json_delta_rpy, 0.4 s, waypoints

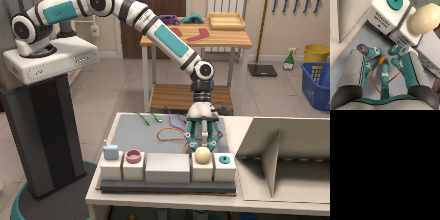R 774 218 908, 46 -41 -79, -82 -55 -19, 35, tips 0 -26 146, 23 -7 146, 14 20 146, -16 21 146, -25 -7 146. Base. Camera 1299 -414 1560, -63 56 -53, 67 75 0

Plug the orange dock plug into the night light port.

{"arm": {"position": {"x": -0.1, "y": 0.1, "z": 2.9}, "rotation": {"roll": -0.1, "pitch": 0.0, "yaw": -1.3}, "grip": 0.30, "thumb": {"thumb_x": 0.0, "thumb_y": -5.5, "thumb_z": 0.2}, "index": {"index_x": 5.0, "index_y": -1.8, "index_z": 0.2}, "middle": {"middle_x": 3.3, "middle_y": 4.0, "middle_z": 0.1}, "ring": {"ring_x": -2.9, "ring_y": 4.1, "ring_z": -0.1}, "little": {"little_x": -5.0, "little_y": -2.2, "little_z": -0.1}}, "base": {"forward": 0.1, "left": 0.0, "turn_left": 0.0}}
